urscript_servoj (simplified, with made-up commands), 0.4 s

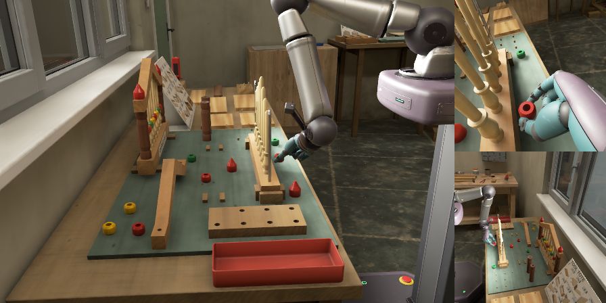R joints 17 76 21 120 66 -79 65, 397 -146 57, 61 -36 -71, -51 -86 0, 11, tips 15 30 124, 16 67 125, 7 44 63, -10 41 56, -22 41 51. Torso joints 730. Base. Camera 583 987 510, -2 -94 -35, -100 3 -3
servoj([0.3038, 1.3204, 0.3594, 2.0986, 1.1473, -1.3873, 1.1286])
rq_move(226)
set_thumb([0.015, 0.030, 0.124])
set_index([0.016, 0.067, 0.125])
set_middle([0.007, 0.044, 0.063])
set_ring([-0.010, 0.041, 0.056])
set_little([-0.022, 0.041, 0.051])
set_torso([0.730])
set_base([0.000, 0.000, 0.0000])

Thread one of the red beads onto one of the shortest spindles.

servoj([0.3040, 1.2922, 0.3673, 2.1209, 1.1582, -1.3923, 1.1214])
rq_move(255)
set_thumb([0.016, 0.041, 0.120])
set_index([0.017, 0.055, 0.122])
set_middle([0.007, 0.045, 0.063])
set_ring([-0.010, 0.044, 0.055])
set_little([-0.021, 0.042, 0.051])
